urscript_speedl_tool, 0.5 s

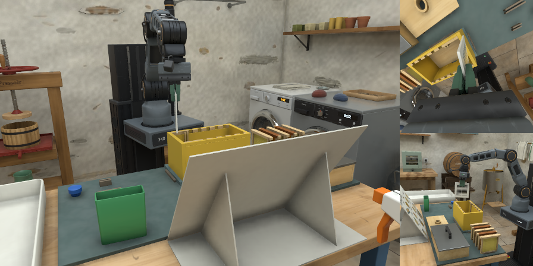R -78 159 915, 0 100 -7, -99 -1 -12, 3. Base. Camera 441, 0 29 96, 100 1 0

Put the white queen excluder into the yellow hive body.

speedl(in_tool([-0.046, -0.095, 0.037, 0.04, 0.01, -0.57]), a=5)
rq_move(255)
set_base([0.000, 0.000, 0.000])
